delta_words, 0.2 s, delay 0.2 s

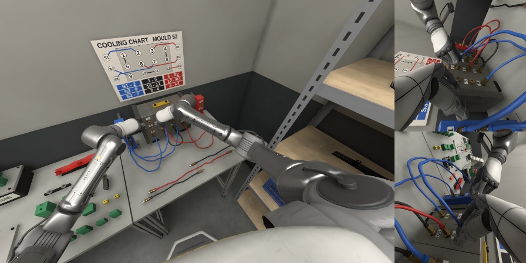R -205 528 578, -31 77 56, -89 -3 -45, 0, tips 18 40 121, 19 61 122, 7 48 68, -11 46 60. L -335 517 500, -28 75 59, -78 19 -60, 11, tips 16 -31 122, 18 -71 124, 7 -47 80, -11 -43 71. Base. Camera 714, 0 73 69, 100 0 0

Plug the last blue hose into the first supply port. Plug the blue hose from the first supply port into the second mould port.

R right 1 up 1 near 4 tipaway 0t502521491i504481489m500501499r500500500 L left 1 open 1t500500500i500500500m500500500r500500500 B500500500
